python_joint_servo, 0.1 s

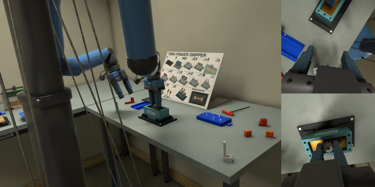R joints -36 7 84 0 -91 46, 403 20 876, 0 0 -100, -17 -98 0, 27. L joints 11 -14 110 24 -96 -88, 362 179 918, 8 -40 -91, -98 -19 0, 70. Torso joints 823. Base. Camera -410 -699 1238, 68 68 -27, 68 -72 -10
right.servo_j([-0.632, 0.123, 1.464, -0.004, -1.588, 0.807])
right.gripper.move(0.027)
left.servo_j([0.196, -0.239, 1.915, 0.421, -1.668, -1.529])
left.gripper.move(0.070)
torso.move(0.823)
base.move(0.000, 0.000, 0.000)

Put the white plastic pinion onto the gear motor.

right.servo_j([-0.635, 0.122, 1.461, -0.003, -1.584, 0.810])
right.gripper.move(0.022)
base.move(0.000, 0.000, 0.001)
